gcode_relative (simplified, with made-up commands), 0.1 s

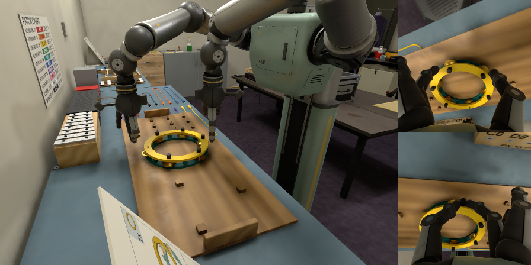R 670 -20 903, 1 -3 -100, 8 -100 3, 10, tips 0 -17 145, 23 90 139, 0 11 147, -23 90 139. L 429 76 922, -2 -3 -100, 47 88 -3, 100, tips 0 60 145, 23 -103 129, 0 -58 147, -23 -102 129. Base. Camera 769 685 1239, -39 -81 -43, -90 44 0

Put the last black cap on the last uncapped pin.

T1 G91 G1 X-7.6 Y5.6 Z0.1 A0.4 B0.5 C3.3 S0.0
T2 G91 G1 X-0.3 Y0.0 Z0.2 A0.0 B0.0 C0.0 S100.6
